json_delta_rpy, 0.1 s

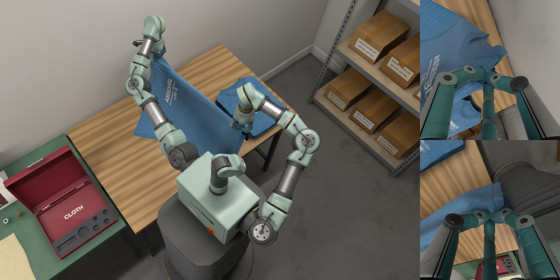R 335 162 1133, 0 0 -100, -86 -51 0, 3, tips 0 -8 145, 6 6 145, -11 5 141. L 328 748 1133, 2 21 -98, -1 98 21, 4, tips 0 0 144, 13 -9 143, -11 -9 145. Base. Camera -359 -308 2445, 36 34 -87, 72 -70 2

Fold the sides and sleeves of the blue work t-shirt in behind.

{"right": {"position": {"x": 0.0, "y": -0.1, "z": 11.6}, "grip": 0.15}, "left": {"position": {"x": 0.0, "y": 0.7, "z": 11.1}, "grip": 0.15}}
